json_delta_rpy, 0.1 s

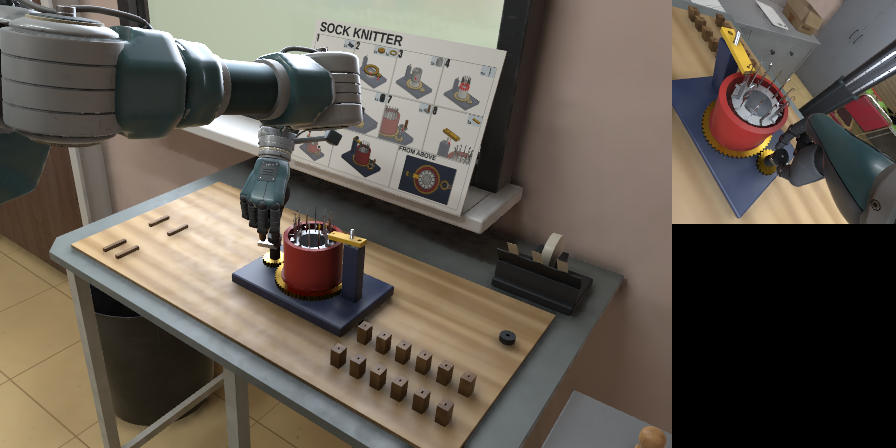R 505 -99 87, 1 0 -100, -96 -27 -1, 6, tips 7 32 125, 23 62 126, 6 45 70, -10 42 62, -21 41 57. Base. Camera -298 -619 636, 79 39 -48, 46 -89 4

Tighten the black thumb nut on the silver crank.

{"arm": {"grip": 0.00, "thumb": {"thumb_x": 1.6, "thumb_y": 0.4, "thumb_z": -1.0}, "index": {"index_x": -1.0, "index_y": 0.1, "index_z": -0.1}}}
